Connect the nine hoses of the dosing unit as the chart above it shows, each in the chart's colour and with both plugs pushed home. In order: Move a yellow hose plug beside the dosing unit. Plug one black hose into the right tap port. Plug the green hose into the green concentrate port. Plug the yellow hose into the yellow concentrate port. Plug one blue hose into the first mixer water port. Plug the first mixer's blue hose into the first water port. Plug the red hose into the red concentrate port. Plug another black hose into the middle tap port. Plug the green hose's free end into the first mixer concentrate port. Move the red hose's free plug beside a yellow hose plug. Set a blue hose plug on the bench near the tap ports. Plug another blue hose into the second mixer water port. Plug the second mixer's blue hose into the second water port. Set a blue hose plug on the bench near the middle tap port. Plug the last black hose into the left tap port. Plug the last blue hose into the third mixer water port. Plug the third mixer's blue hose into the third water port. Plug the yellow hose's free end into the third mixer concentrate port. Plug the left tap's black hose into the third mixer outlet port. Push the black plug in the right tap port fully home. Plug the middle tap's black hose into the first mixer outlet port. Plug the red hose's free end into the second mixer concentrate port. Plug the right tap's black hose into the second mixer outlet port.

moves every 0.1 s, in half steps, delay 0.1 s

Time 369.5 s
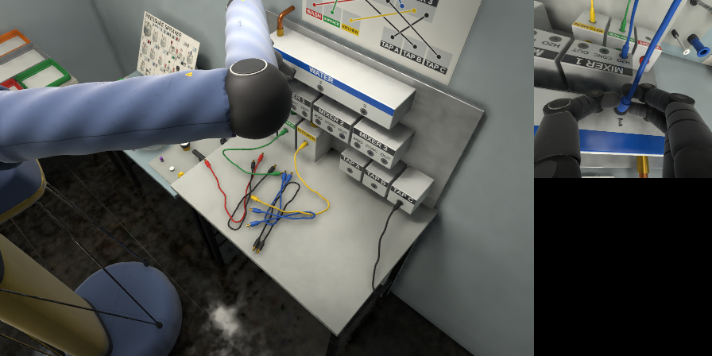C553 R502700506530584545416500554004t500485657i515506660m485517660e490599363

Rt500496500i500505499m500504499
Rt500493501i500512500m500507500
Ri500515500m500507500
Ri500516500m500502501
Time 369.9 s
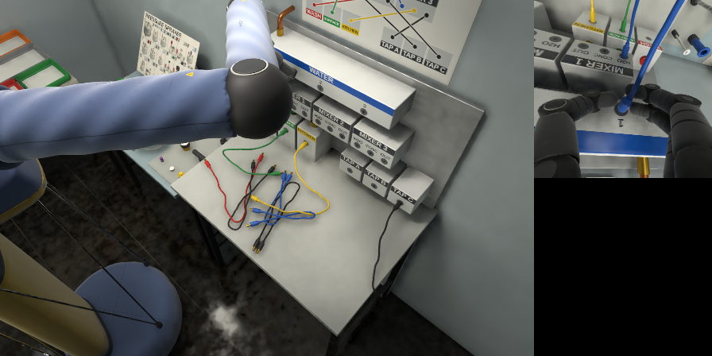C553 R502701506530584545416500554017t500479658i515515659m485523659e490599363

Ri500507501m500498501
Ri500500501
hold
Ri500497500
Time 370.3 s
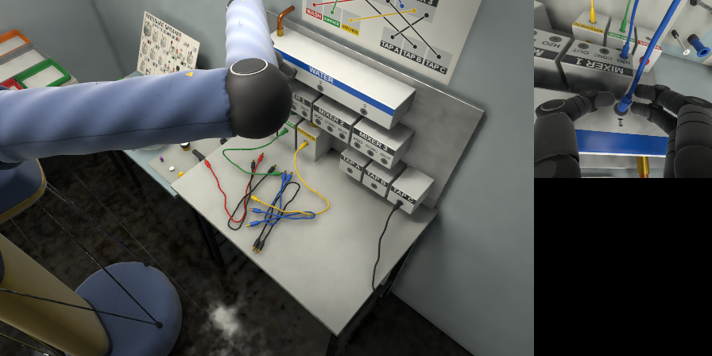C553 R502701506530584545416500554024t500477658i515524660m485523660e490599363

hold
hold
R494496500496502502500
R494496500492506504500
R494496500488508508500
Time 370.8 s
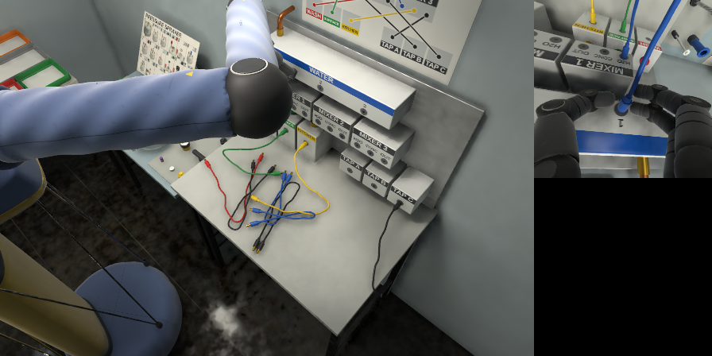C553 R502701506529585544416500555023t500477658i515522660m485522660e490599364

R492496500486508510500
R492494500484510510500
R492492500482512512500
R494494500482510512500
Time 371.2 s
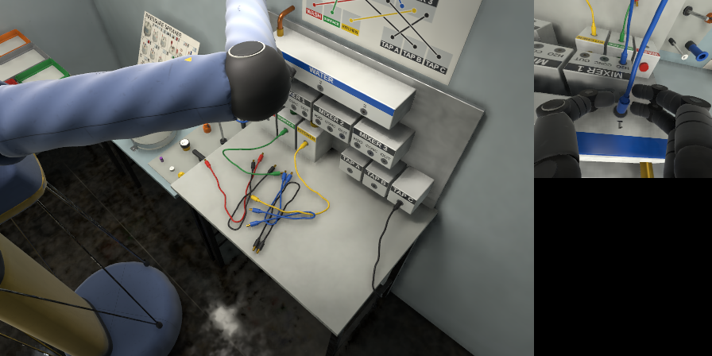C553 R501701505526590535420500560023t500477658i515522660m485522660e490596372

R494496500484510512500
R494496500484510512500
R494494498484510512500
R492494498484510514500e491488552
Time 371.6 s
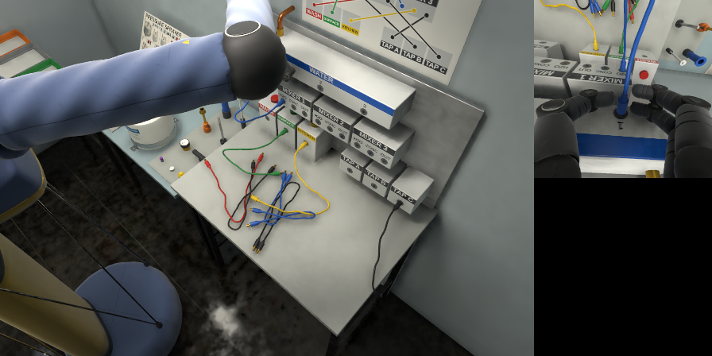C553 R500700505519596522425500566023t500477658i515522660m485522660e488594381

R492496498484510514500e489476550
R492494502486508510500e487472546
R494494500490506506500e491480534
R496494500494504504500
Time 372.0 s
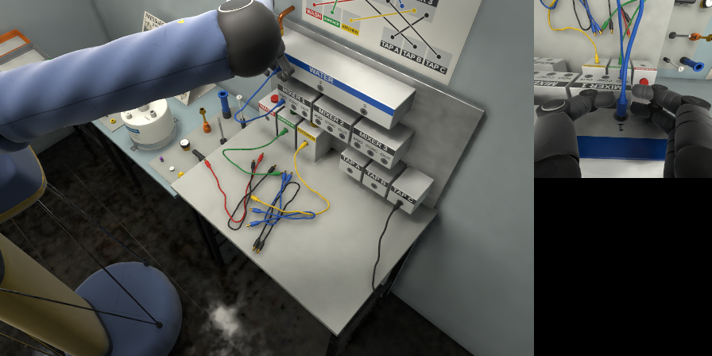C553 R499700505511599511429500571023t500477658i515522660m485522660e486589390

hold
R496500498
hold
Rt500503500i500496500m500495499
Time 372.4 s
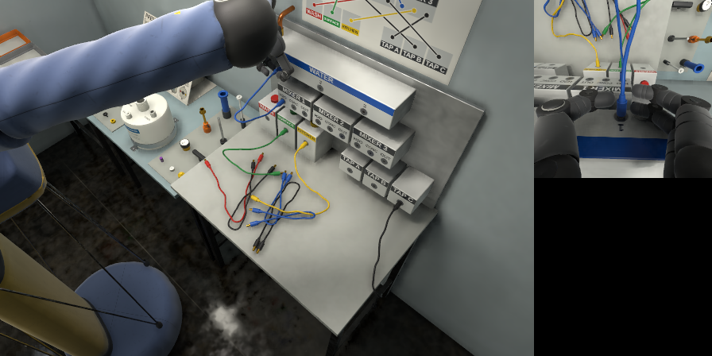C553 R499700504509599509430500572023t500477658i515522660m485522660e486587392

R496498502t500504500i500495500
Ri500495500m500495500
R496498502t500503500i500495500m500495500
Rt500498500i500495500m500495500
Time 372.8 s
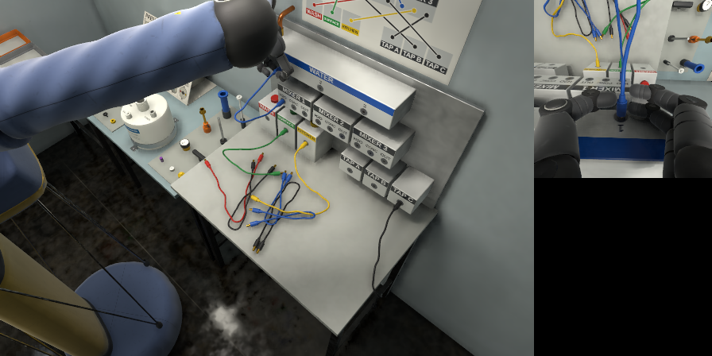C553 R499700504509599509430500572015t500480658i515518660m485518660e486588392

Ri500495500m500495500
Ri500495500m500501500
Ri500495500
R498498500i500495500
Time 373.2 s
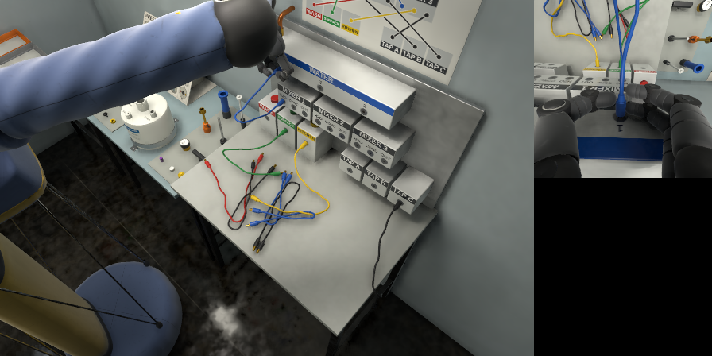C553 R499700505509599509430500572013t500478658i515512660m485515661e486588393

Rt500504499i500499499m500496499
Rt500509497i500496497m500492497
Rt500512495i500494496m500489496
Rt500509496i500494497m500492496
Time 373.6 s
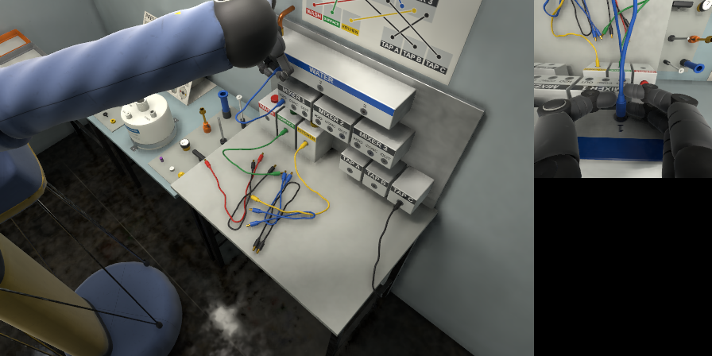C553 R499700505509599509430500572009t500480658i515509660m485515660e486588393

Rt500509496m500491496
Ri500494497
hold
Rt500510496i500493497m500490496
hold
Rt500510495
Rt500511495i500492496m500489495
R500498504t500511494
R502498506
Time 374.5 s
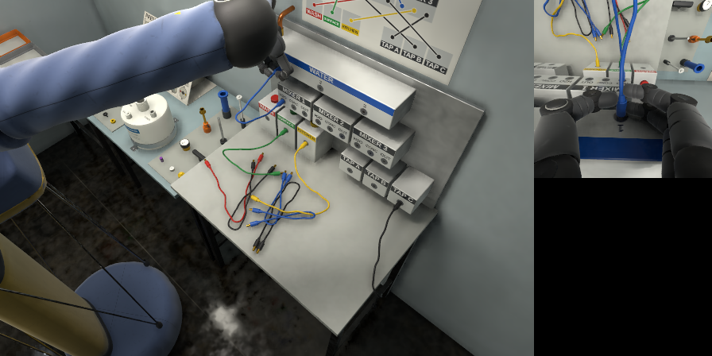C553 R499700505509599509430500572007t500482658i515508660m485514661e486588393

R504496508t500512493i500491495m500488494
hold
R504498508
hold
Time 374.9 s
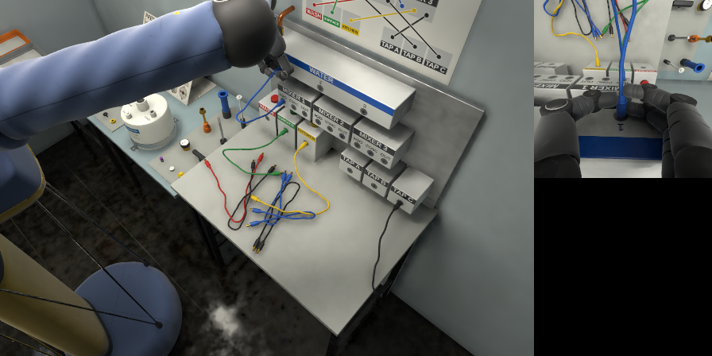C553 R499700505509599509430500572007t500482658i515508659m485514661e485588393

R504496508
hold
hold
R502498506
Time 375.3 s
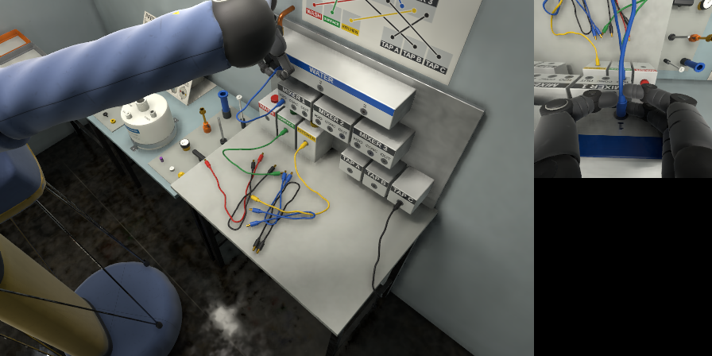C553 R500700505509599509430500572007t500482658i515508659m485514660e485588394

R502496506
R502496508
hold
R504496508
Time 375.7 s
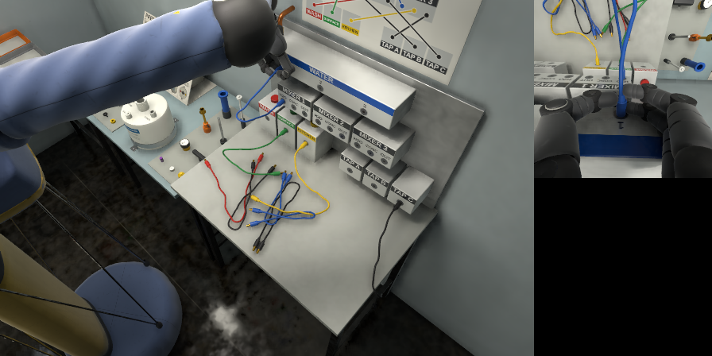C553 R500700506509599509430500572007t500482658i515508659m485514660e485588394

hold
hold
R504498508
hold
R504496510
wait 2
R500498502e500496500
R500498504e498488504
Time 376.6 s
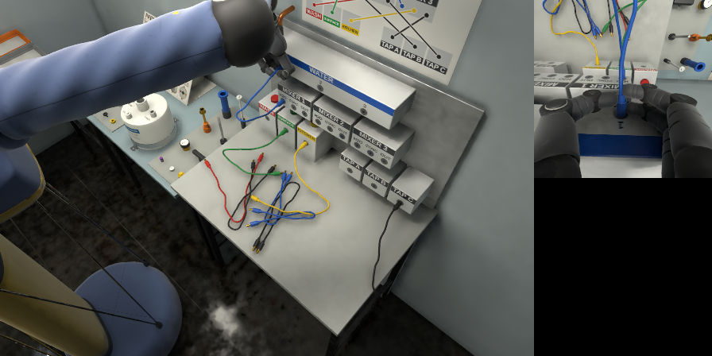C553 R500700506510599509430500572007t500482658i515508659m485514660e485588394

R500496504e496482506
R498496502e496484504
R496496500
R494496500
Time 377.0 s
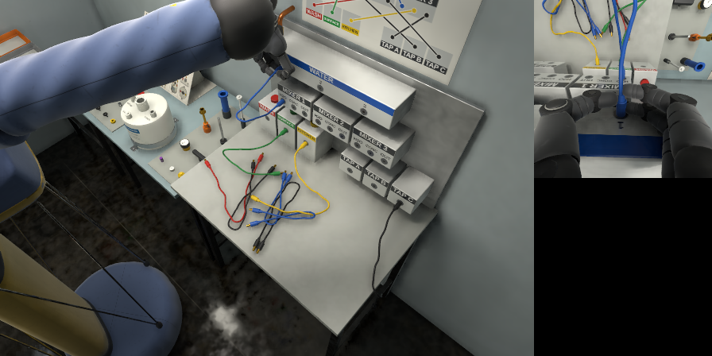C553 R500700506510599509430500572007t500481658i515508659m485514660e485584395

R492496498
R490496496
hold
hold
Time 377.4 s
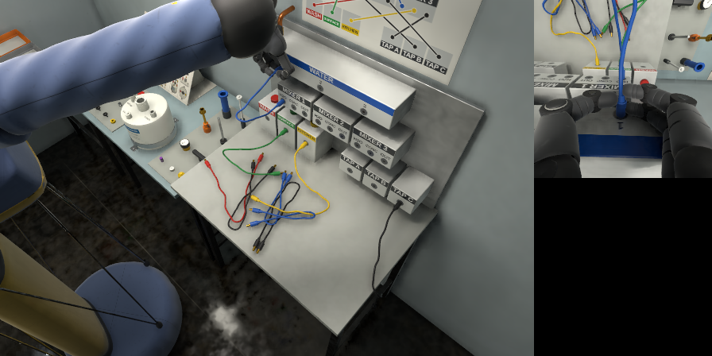C553 R500700506509599509430500572007t500481658i515508659m485514660e485584394

hold
R492498496
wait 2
R496496500
hold
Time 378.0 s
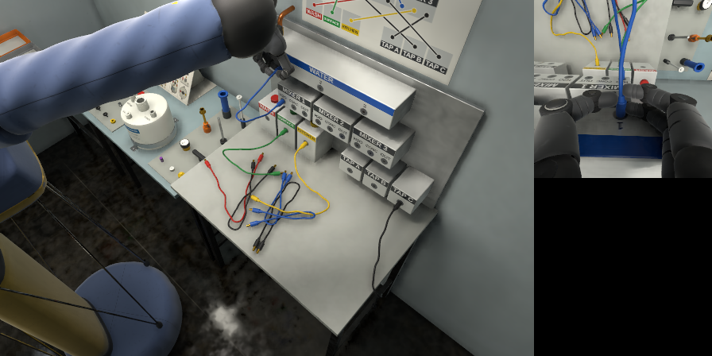C553 R500700506509599509430500572007t500481658i515508659m485514660e485584394

hold
hold
R496498500
hold
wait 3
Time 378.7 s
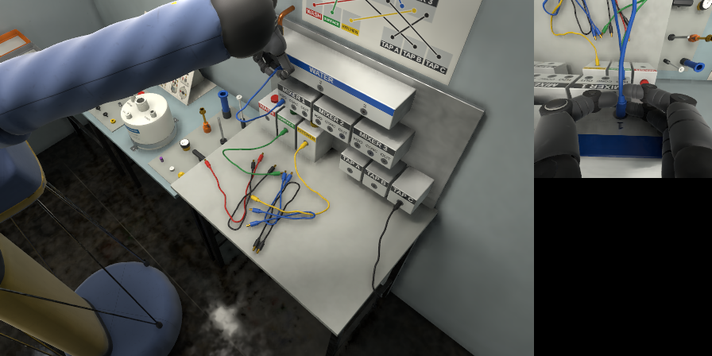C553 R500700506509599509430500572007t500481658i515508659m485514660e485584394

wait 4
Rt500509495i500497497m500493496
Rt500501499i500507500m500502498
Rt500495501i500514501m500509500
Rt500493501i500515501m500509500
Rt500493501m500509501
Rt500496500i500505500m500504500
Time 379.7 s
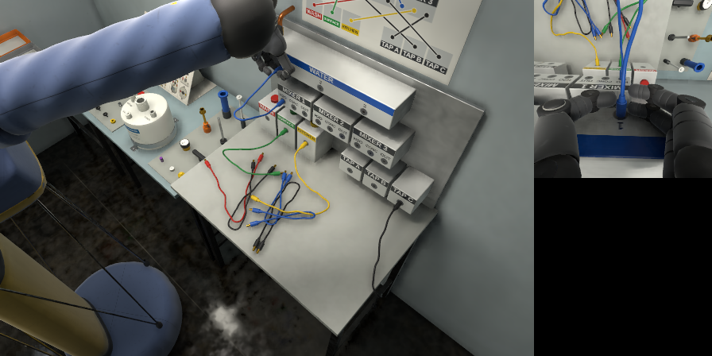C553 R500700506509599509430500572019t500478659i515519660m485520660e485584394

R498496500t500499500i500501500m500501500
hold
Rt500501500
hold
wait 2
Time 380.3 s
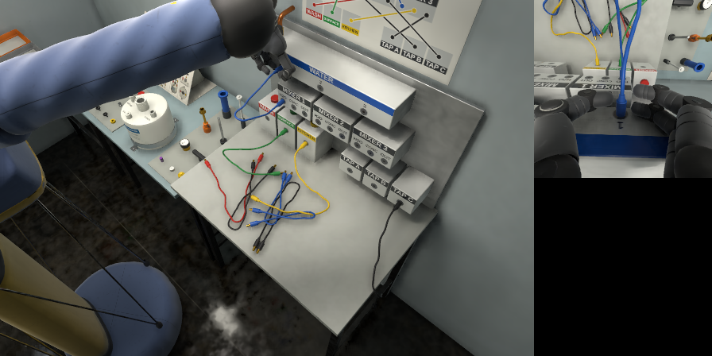C553 R500700506509599509430500572027t500475659i515524660m485524660e485584394

R492486496
R486476490
R476464488
R462458489
R442460495e490456500
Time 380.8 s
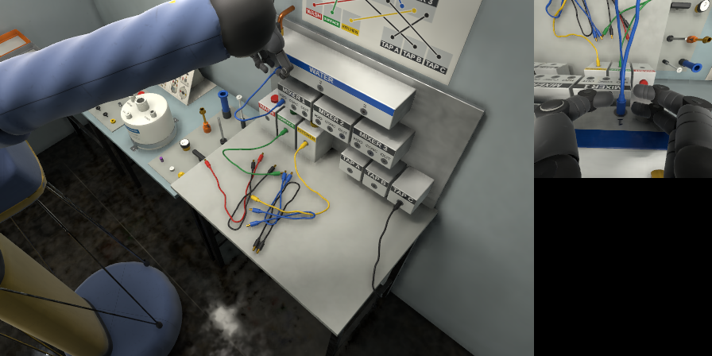C553 R498696504509599509430500572026t500475659i515524660m485524660e485582392

R424470501500498500500e486450510
R414484502498492500500
R414498500498484502500
R426514495498478502500
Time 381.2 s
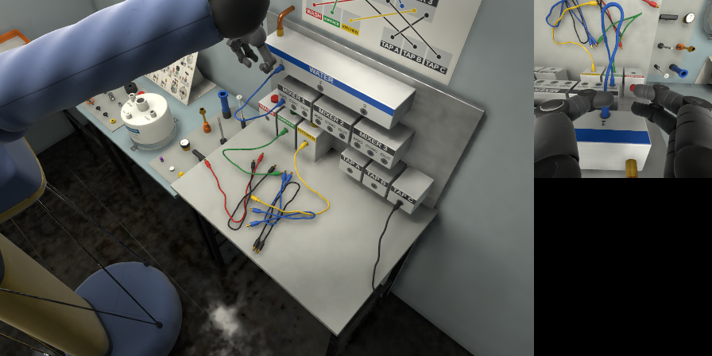C553 R483690503510599509429501570026t500475659i515524660m485524660e483573392

R436526493498474502500e502510504
R440532491498470502500
R440532491498470502500
R440532493500470502500
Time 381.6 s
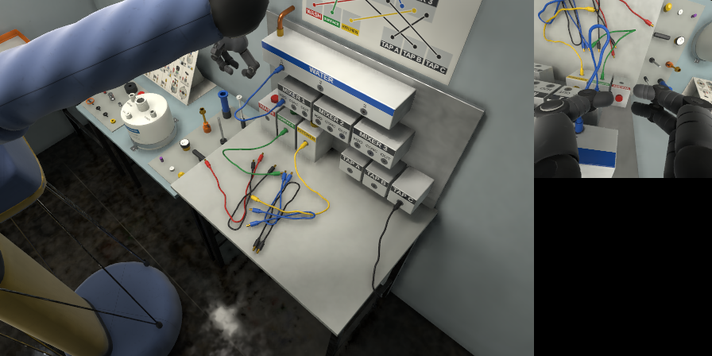C553 R469695502507599509417501556026t500475659i515524660m485524660e483574394

R440532493500470502500
R442534489498470502500
R446534489498470500500
R446534491498470500500e504532510
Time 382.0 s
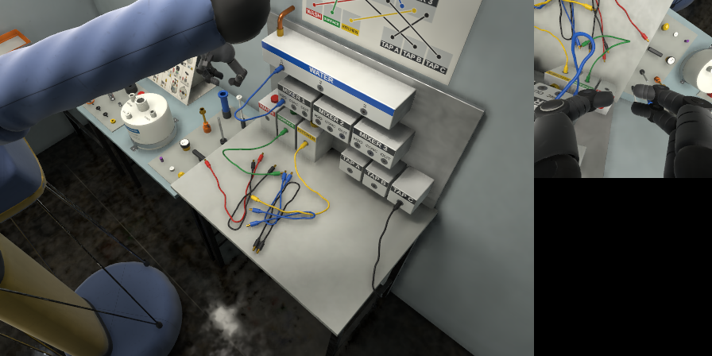C553 R457703500504599510407500536026t500475659i515524660m485524660e483578395

R446532493498472502500
R452528495498476502500
R458524495500480500500
R468518495500484500500
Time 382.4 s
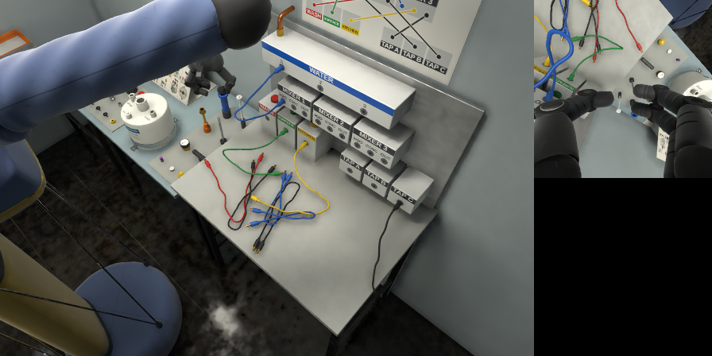C553 R447710498502600509401500516026t500475659i515524660m485524660e483583399

R476512496500488500500
hold
hold
hold
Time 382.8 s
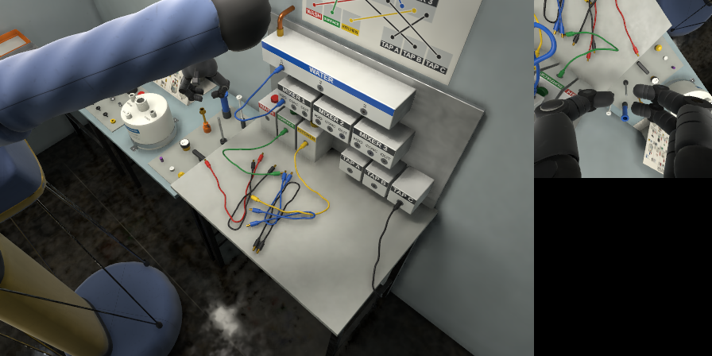C553 R442713497501600509400501507026t500475659i515524660m485524660e483585400

R494508498500496500500
R490520492500492500500
R488536486500486500500
R486548482500482500500e504528500
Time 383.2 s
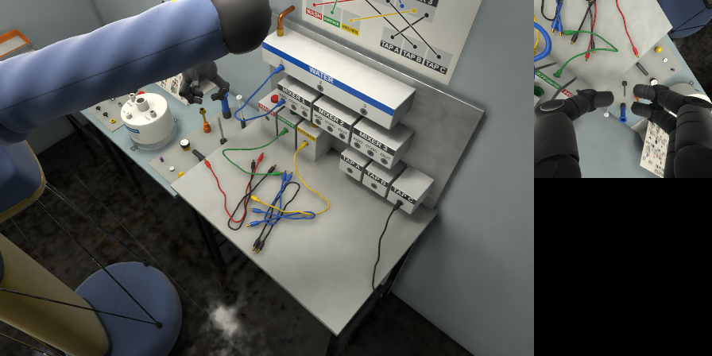C553 R441716496501600509400500503026t500475659i515524660m485524660e484586400

R482562478500478500500
R480572476500476500500
R475580470500474500500
R475578470500472498500e504550498
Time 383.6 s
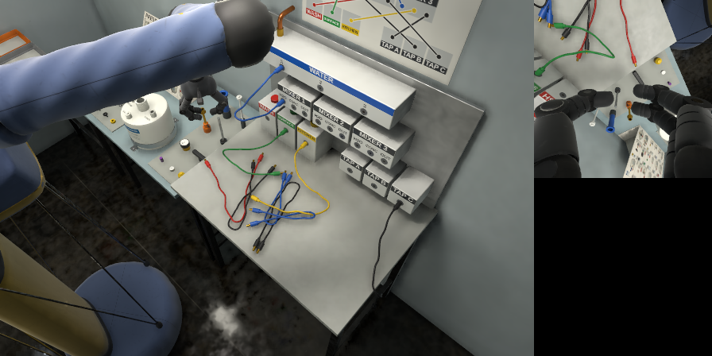C553 R438731492499600509401500486026t500475659i515524660m485524660e484593400

R475576472500472500500
R476576476500474500500e502548500
R482576480502476500500
R486580480500478500500
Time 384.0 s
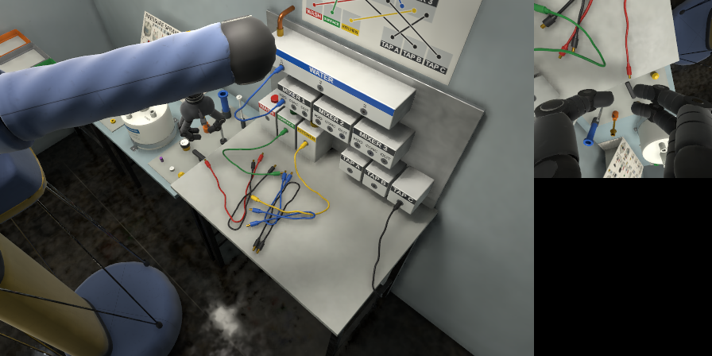C553 R434748486497600508406500467026t500475659i515524660m485524660e485604401

R490582480500482500500e498554502
R492580482502484500500
R496568488502486498500
R500558492500490498500
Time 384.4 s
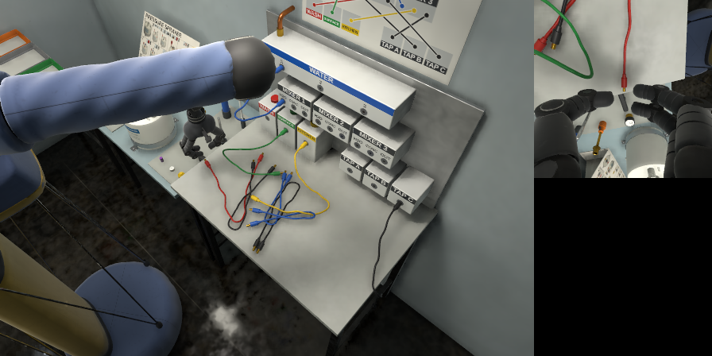C553 R432766482496600508411500454026t500475659i515524660m485524660e484615403

R498542496500492500500
R498530496502494500500e500534486
R498514496
hold
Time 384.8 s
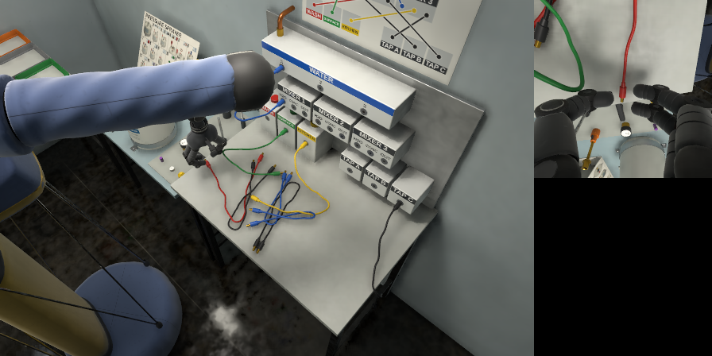C553 R432774481496600508414500449026t500475659i515524660m485524660e483623403

R498498500
hold
hold
hold
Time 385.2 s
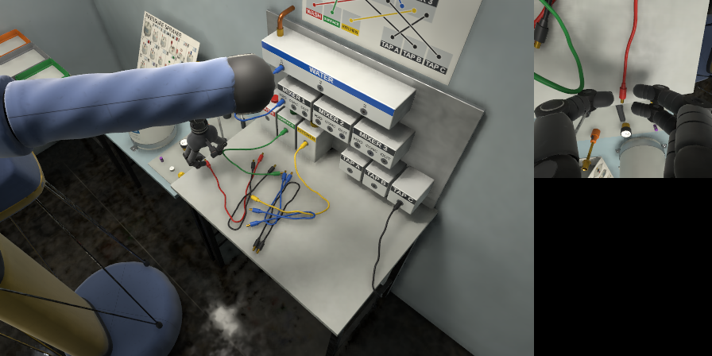C553 R432775481496600508414501449026t500475659i515524660m485524660e483624402

hold
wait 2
R494504504500502500500
R492512506
R492522508498504500500
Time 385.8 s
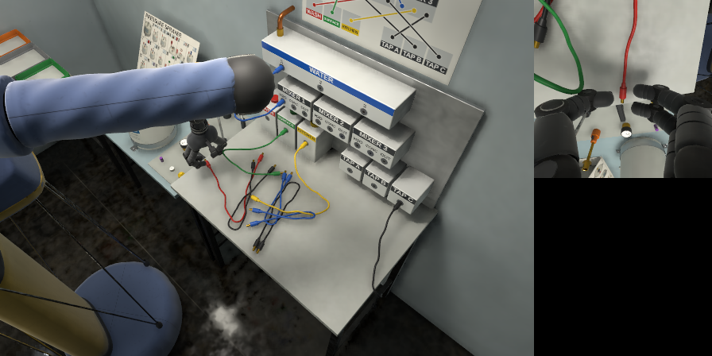C553 R432776482496600508413500450026t500475659i515524660m485524660e483624402

R492526510498506500500
R490530512500506500500
R490532510500504500500
R494526506
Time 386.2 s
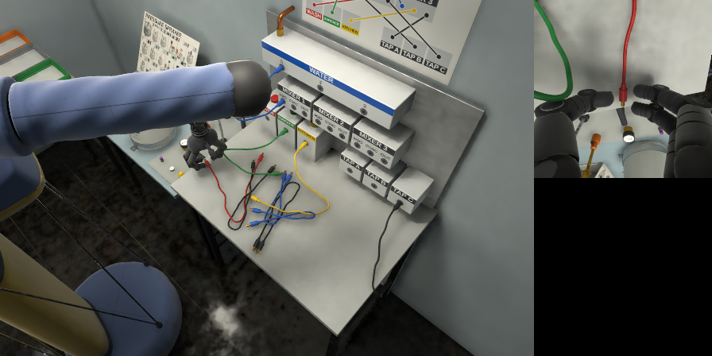C553 R431782484496600507412500453026t500475659i515524660m485524660e482629405

R498516502
R500508500
hold
hold
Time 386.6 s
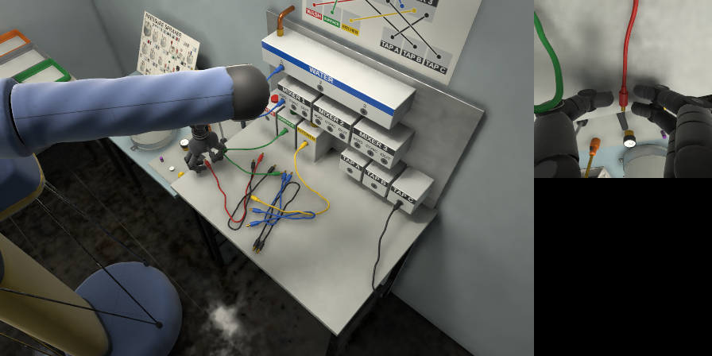C553 R431786484496600507411499454026t500475659i515524660m485524660e481633406

hold
R496498498
R496502498
R496506498
R496508498502502498500
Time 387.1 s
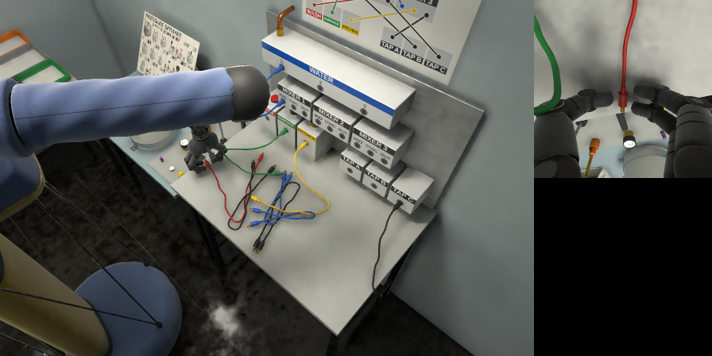C553 R431786484496600507411500454026t500475659i515524660m485524660e481633406

R496508498
R496506496
R496506498
R496508500
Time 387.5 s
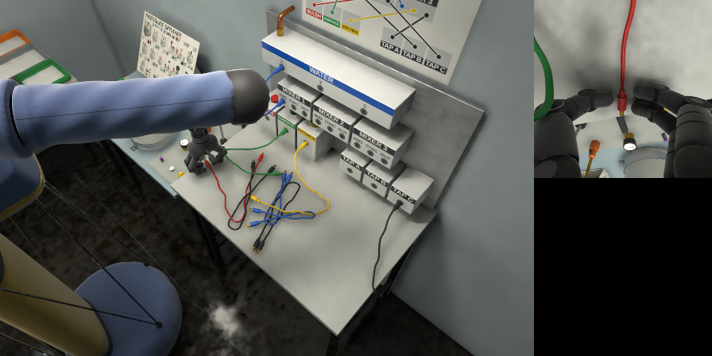C553 R430788483496600508411501454026t500475659i515524660m485524660e480635406

R498508500
R498508500
R498496500
hold
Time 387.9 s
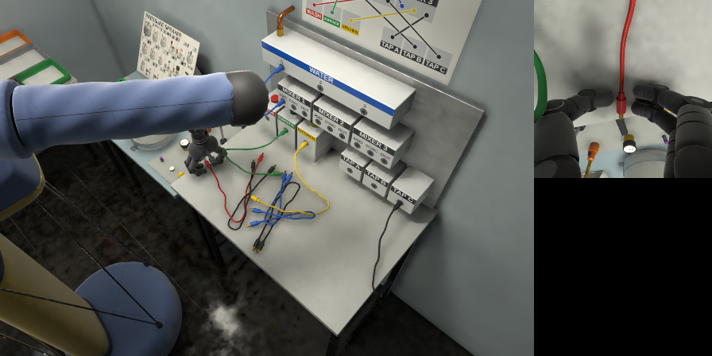C553 R430790483496600508411500454026t500475658i515523659m485524660e480636406

hold
hold
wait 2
Rt500505500i500495500m500495500
hold
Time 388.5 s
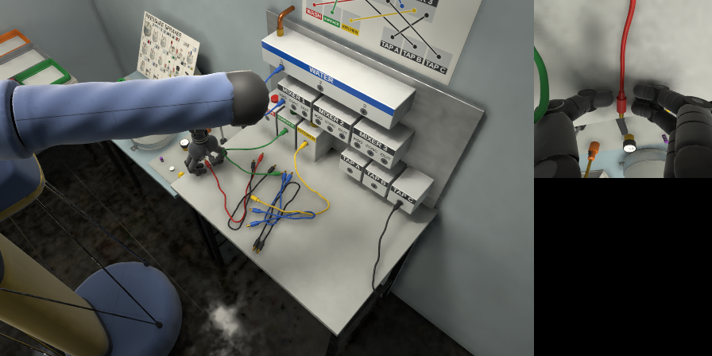C553 R430789483496600508411501454026t500475659i515524660m485524660e480636405

Ri500495500m500495500
R498498500t500503500i500495500m500495500
Rt500503500i500495500m500495500
Rt500503500i500495500m500495500
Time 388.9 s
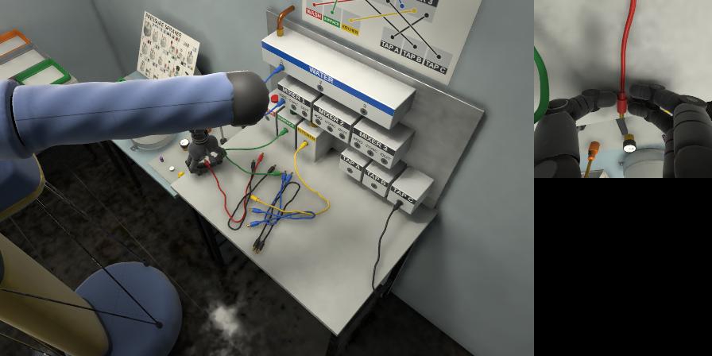C553 R430789483496600508411501454015t500480659i515517660m485518660e480636405

Rt500500499i500495500m500495500
Rt500498500i500495500m500500499
Ri500495500m500501499
R498500500i500495500
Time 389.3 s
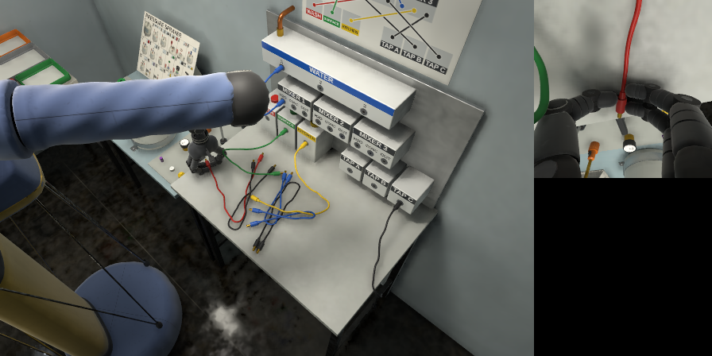C553 R430789483496600508411501454011t500480659i515512660m485515660e480636405

Ri500495500
R498500500t500502500i500499500
Rt500504498i500499499m500498499
Rt500505498i500499499m500497499
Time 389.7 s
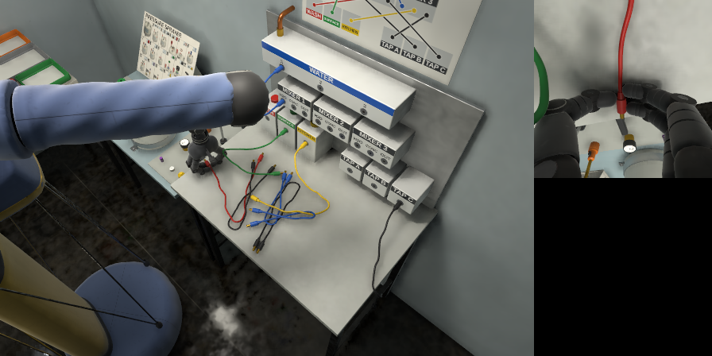C553 R430790483496600508411501454010t500480659i515508660m485516660e480636405

Rt500505498
Rt500504499
hold
Ri500498499
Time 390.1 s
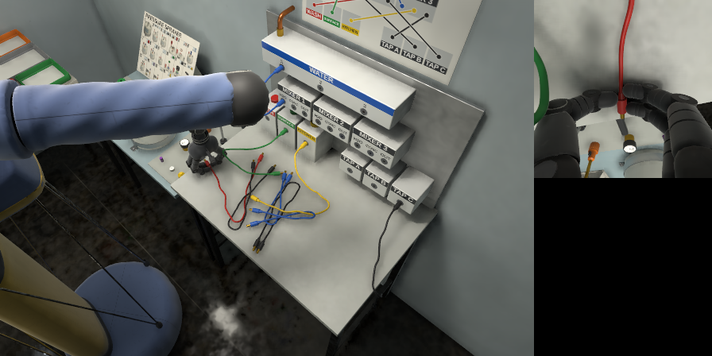C553 R430790483496600508411501454008t500481659i515509660m485515660e480636405

R496500500m500497499
R498498500t500505498i500497499m500496499
R496496500t500507497i500495498m500494498
R496496500t500509496i500494497m500493497
R496492500t500506497i500495498m500495498
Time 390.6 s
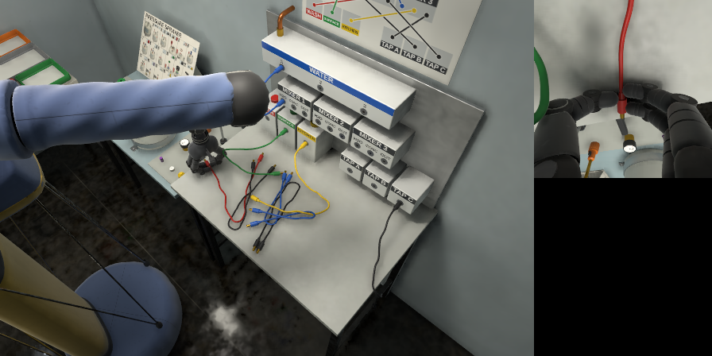C553 R430789483496600508411501454008t500482659i515509660m485515660e480636405

R498488500t500506497
R498486502
R496488500
R498490500
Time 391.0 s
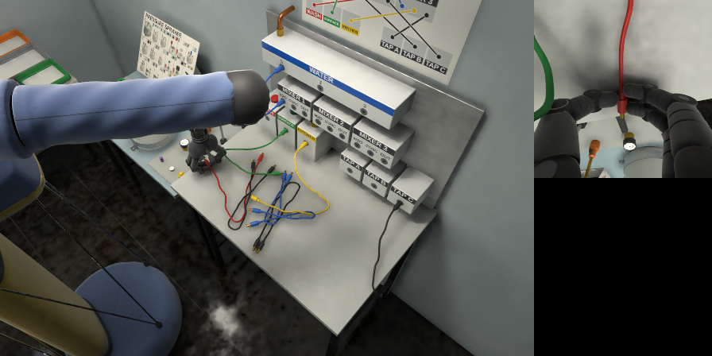C553 R430788484496600508411501454007t500482659i515509660m485515660e480635405

hold
R498496500
hold
hold
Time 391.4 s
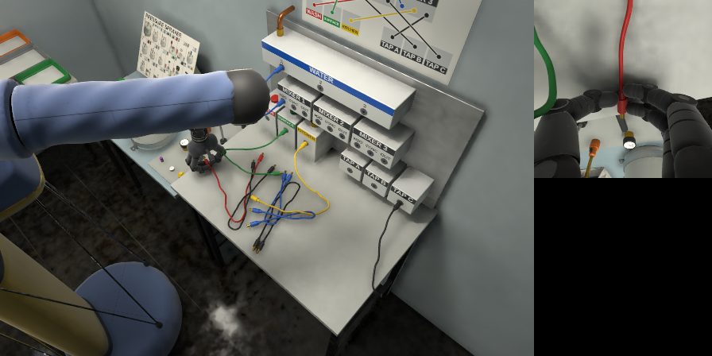C553 R430787483496600508411501454007t500482659i515509660m485515660e481634405

hold
R502494506
R506492516
R511488526
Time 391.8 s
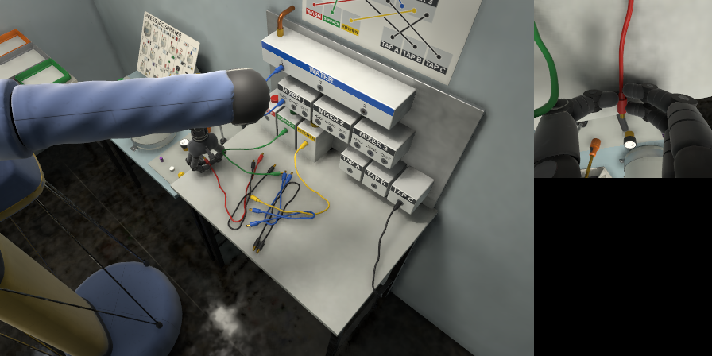C553 R431786484496600508411501454007t500482659i515509660m485515660e481634405

R515484532
R525484540500502500500
R533486545
R539490543500504500500
